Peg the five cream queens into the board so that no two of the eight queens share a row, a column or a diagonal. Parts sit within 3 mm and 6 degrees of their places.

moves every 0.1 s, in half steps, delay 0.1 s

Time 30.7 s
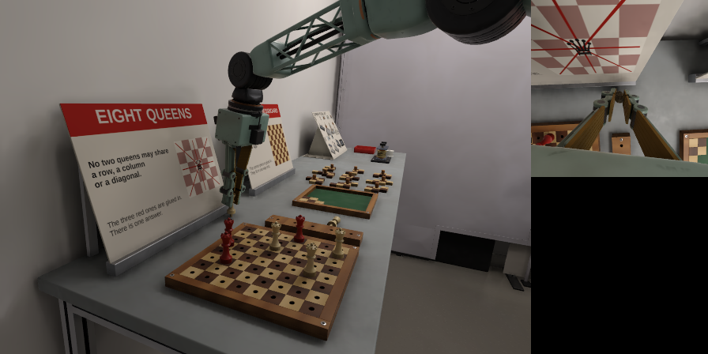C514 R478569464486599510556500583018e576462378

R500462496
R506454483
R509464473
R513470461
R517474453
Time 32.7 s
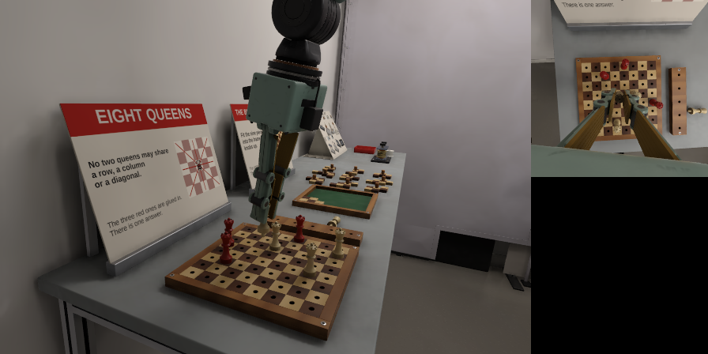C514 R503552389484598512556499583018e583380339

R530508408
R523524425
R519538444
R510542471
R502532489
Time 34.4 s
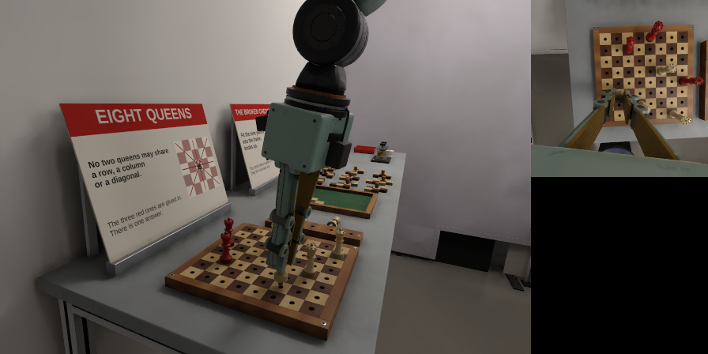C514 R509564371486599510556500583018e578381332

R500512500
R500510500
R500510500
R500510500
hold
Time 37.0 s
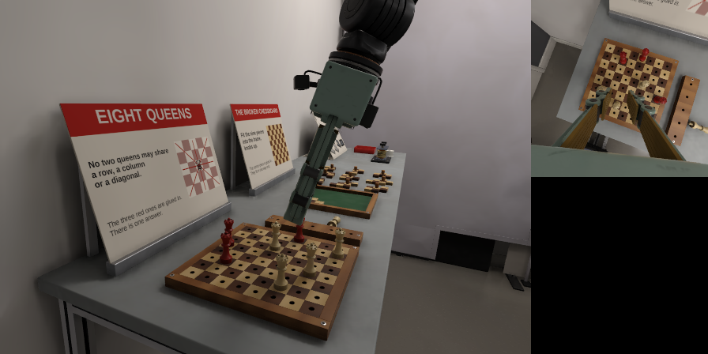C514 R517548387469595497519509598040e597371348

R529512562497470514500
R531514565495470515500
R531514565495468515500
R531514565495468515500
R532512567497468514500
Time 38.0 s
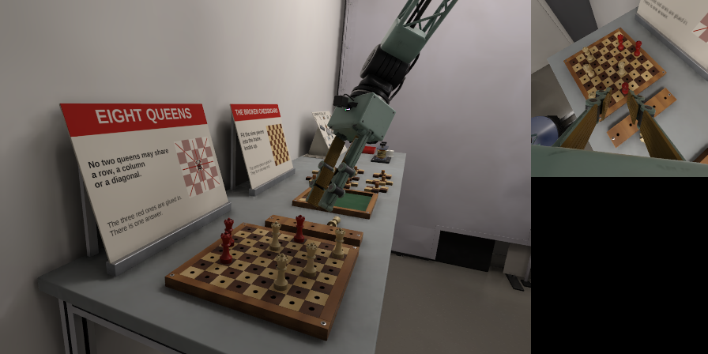C514 R534554422458585467457514589040e615394386

R531514565497468516500
R531514565497470514500
R530514563497470514500
R529516562497470514500
R528518558496472512500
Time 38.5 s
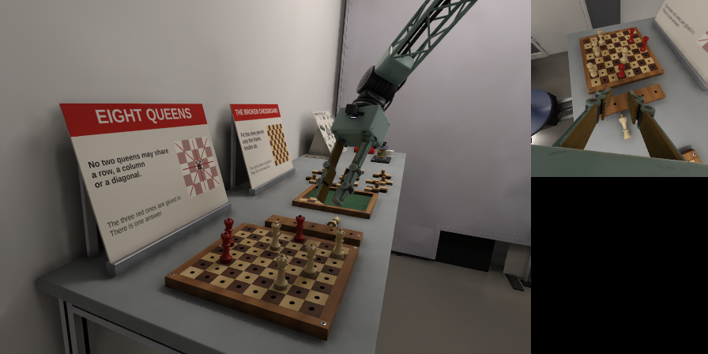C514 R543557441461578452430509571040e622416402

R526518552496476512500
R522520547496478512500
R520518542498480511500
R517520534497482510500
R512522526496486508500
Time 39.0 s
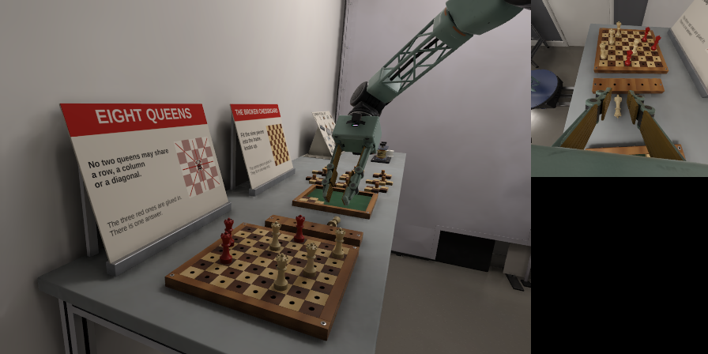C514 R551562456467572440413502550040e626449414

R506528517498492505500
R502530506
R499526503
R498516501
R500506500
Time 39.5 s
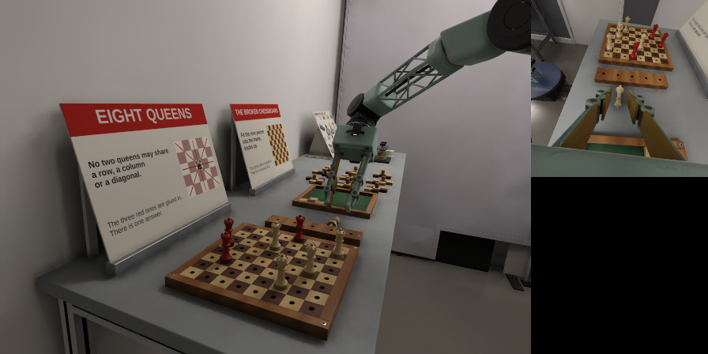C514 R553568460468571437411500545040e627461416

hold
hold
hold
hold
R498518501
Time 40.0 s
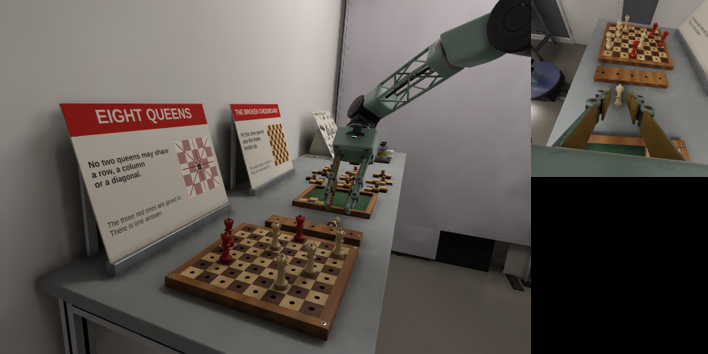C514 R553569460468571437411500545040e627461416

R498532501
R498534501
R500524500500500500500
R500516500
R498512501
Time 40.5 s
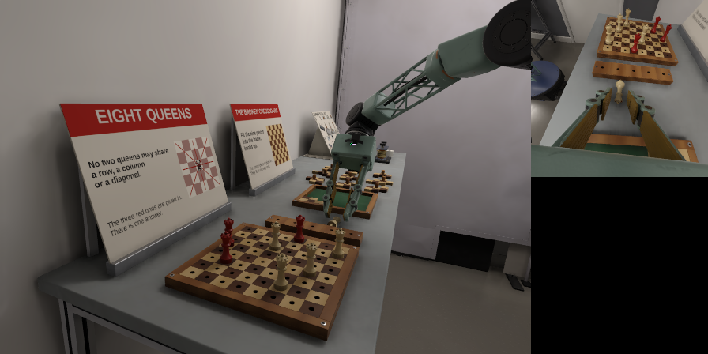C514 R553576460468571437411500545040e626468416

hold
hold
hold
R500500500500500500460
hold
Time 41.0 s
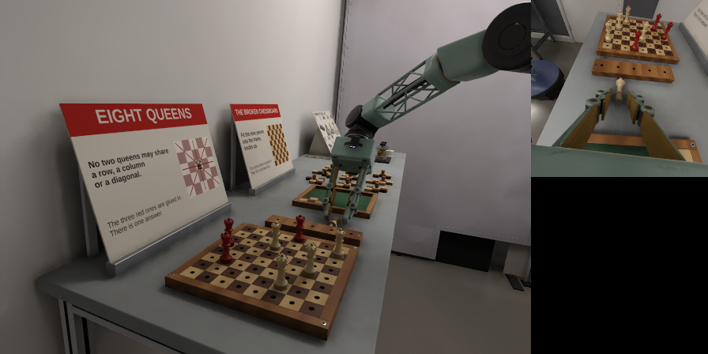C514 R552576460468571437411500545040e626469416

hold
hold
hold
hold
hold
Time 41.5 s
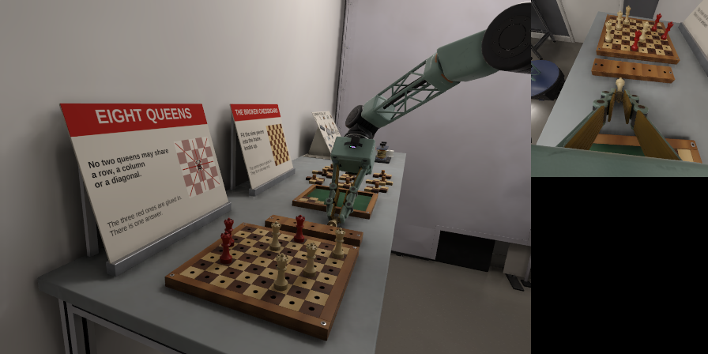C514 R552576460468571437411500545019e626469416

hold
R500478500
R500456500501500497500
R502436499505500490500
R498428494508500480500
R492420490513500472500
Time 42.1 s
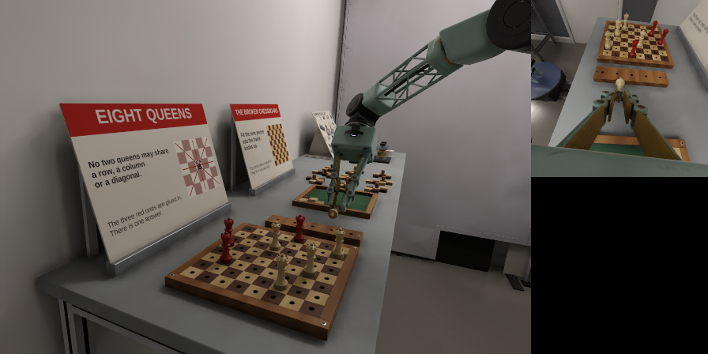C514 R552564460472574439411504546019e625454414

R487420483515500467500
R481424473518500463500
R471432462519498465500
R460446449519496465500
R452466441519496465500
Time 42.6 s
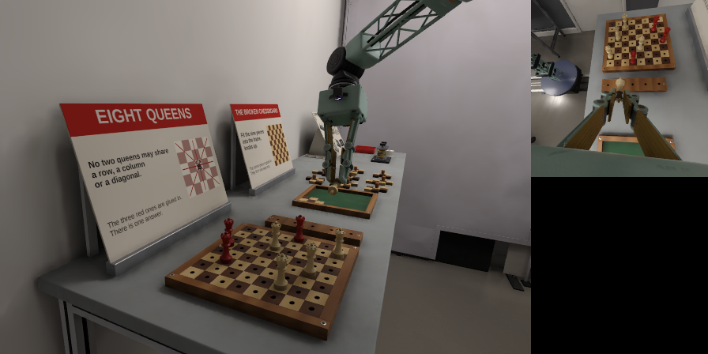C514 R547546452492587451416520550019e615431404

R449484433521494464500
R447496432522494466500
R444504431523494470500
R444506429526494471500
R445506427529494474500
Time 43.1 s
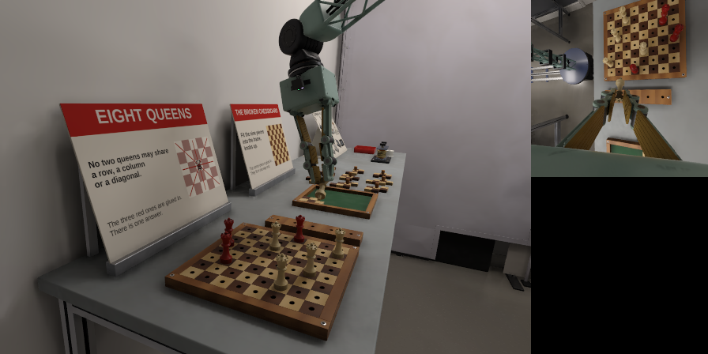C514 R532544432522593471422535553019e589419379

R443504427530492476500
R444504429530492478500
R444506429532490482500
R442506426532490484500
R440504424536490487500
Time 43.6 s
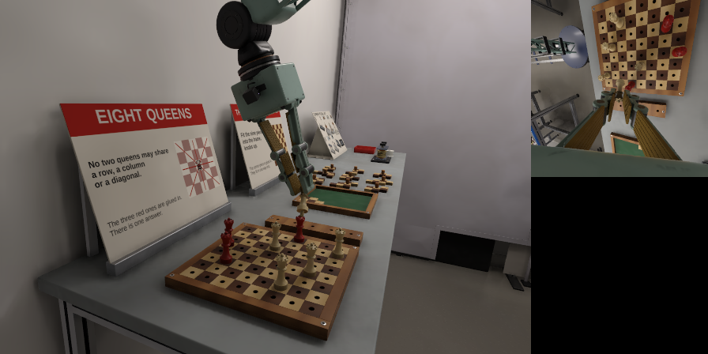C514 R516545412540592499425533557019e571415354

R442504426536488489500
R442504426535488491500
R440504426534486494500
R440506426533486498500
R440506424534484500500
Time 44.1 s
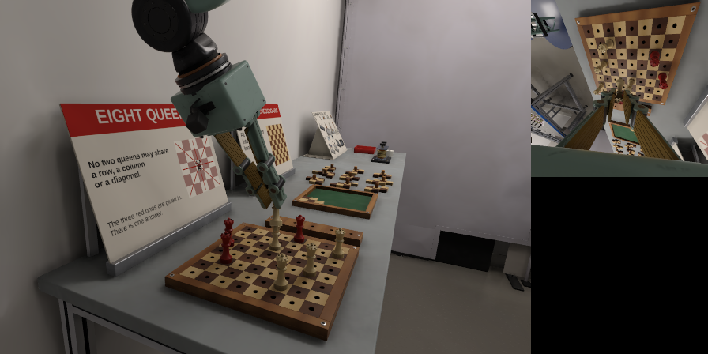C514 R500546392545583533421520558019e556415327

R439506422533484503500
R439510422532482505500
R442518426530482506500
R450534435526484507500
R463546452521486505500
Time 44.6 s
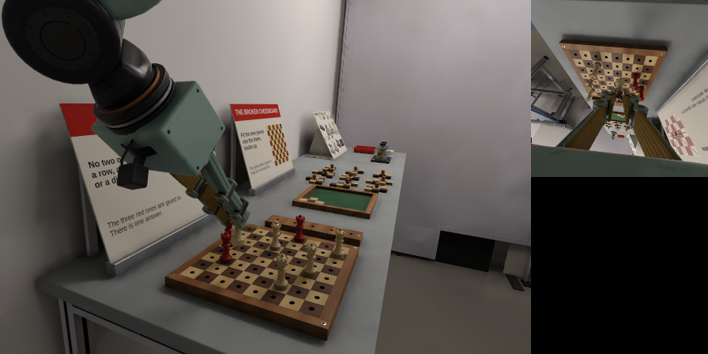C514 R486549373536572559413503549019e549416305

R480546475
R493536492
R500522500499500503500
R500508500
hold
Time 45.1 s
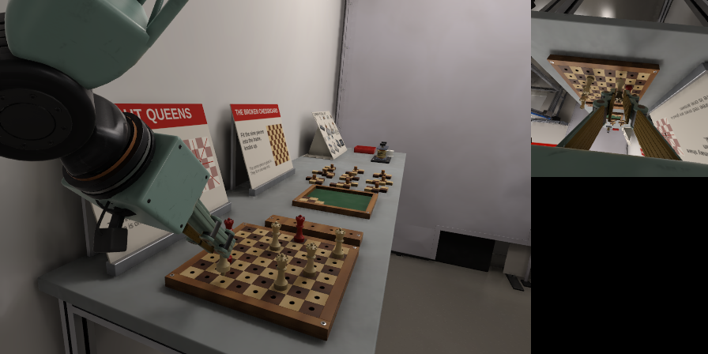C514 R482558369532568566411497545019e544425297

R500502500
hold
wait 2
R500504500
R502510499
R502512499
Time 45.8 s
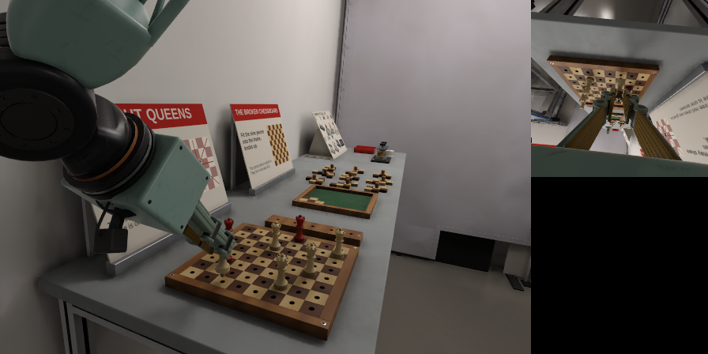C514 R482559368531568566411497545019e544425297

R500512500
R500512500
R500512500
R500512500
R500514500
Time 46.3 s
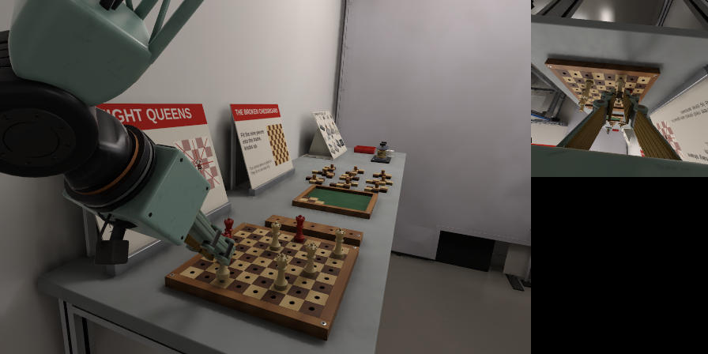C514 R482562368531568566411497545019e543427297

R500510500
R500504500
hold
R500500500498500501500
hold
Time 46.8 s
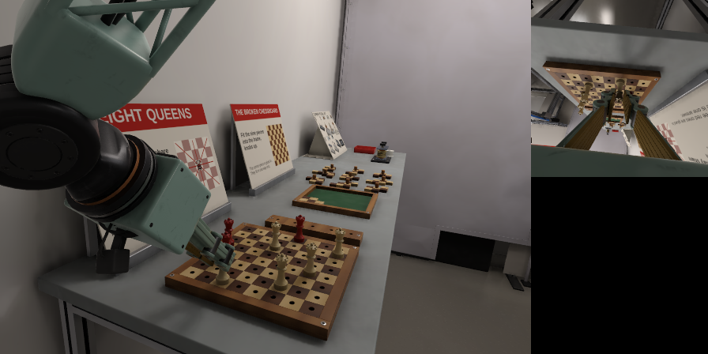C514 R482564368531568566411497545019e543429297

R500500500500500500521
hold
hold
R500500500
R500496500
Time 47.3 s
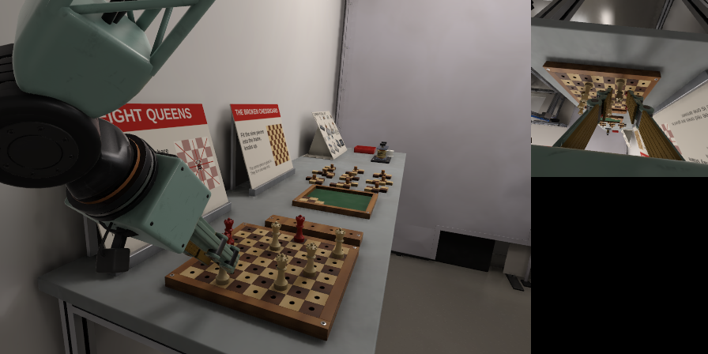C514 R482564368531569566411497545040e543429297

R500478500
R500454500
R500426500
R500410500
R500402500
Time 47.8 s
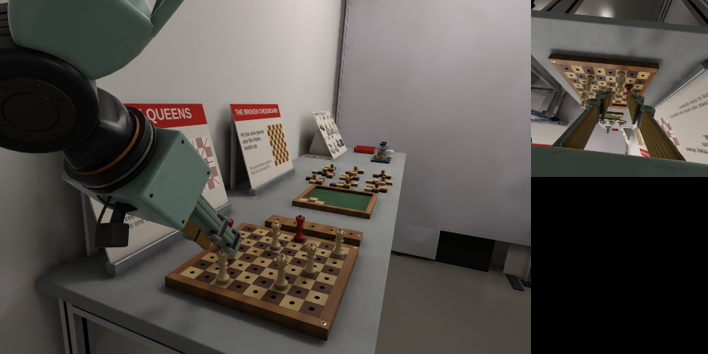C514 R482552369531568566410497544040e547417296

R500408500
R500426500
R500446500
R501466502
R501478502
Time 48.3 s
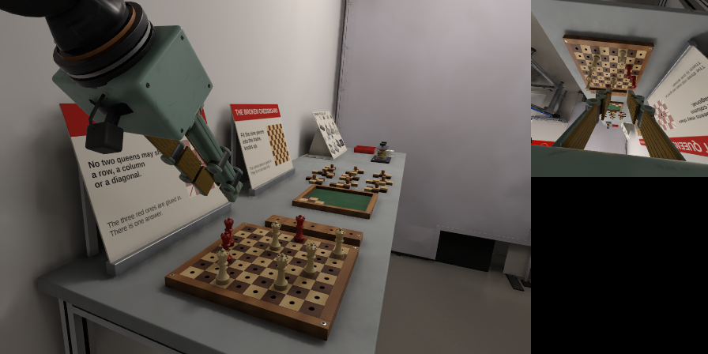C514 R482532368530569566410497544040e551406296

R500488500
hold
hold
hold
hold
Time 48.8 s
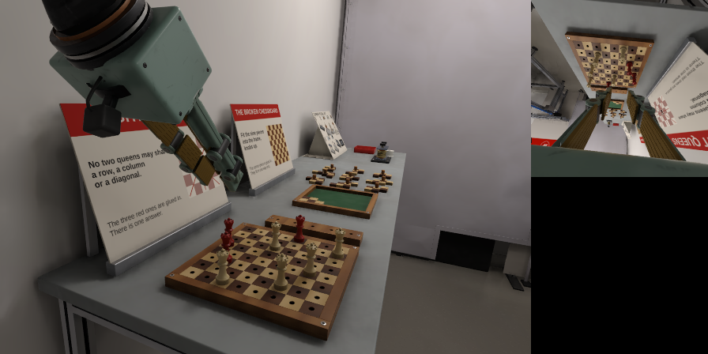C514 R482529368531569566411497545040e552405296

hold
hold
hold
hold
hold
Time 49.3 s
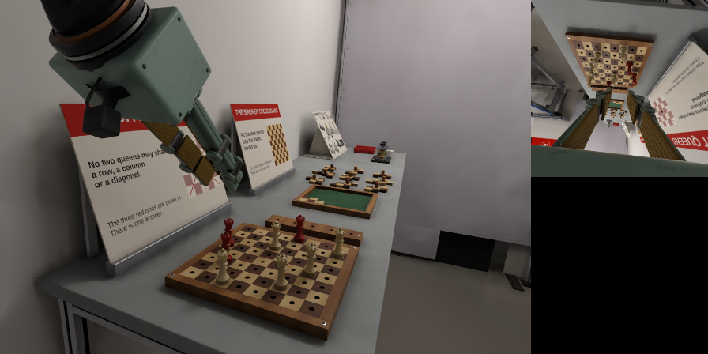C514 R482529368531569566411497545040e552405296

hold
hold
hold
hold
hold
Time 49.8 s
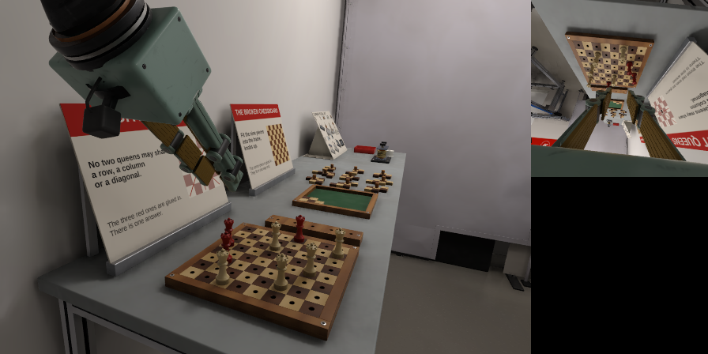C514 R482529368531569566411497545040e552405296

done
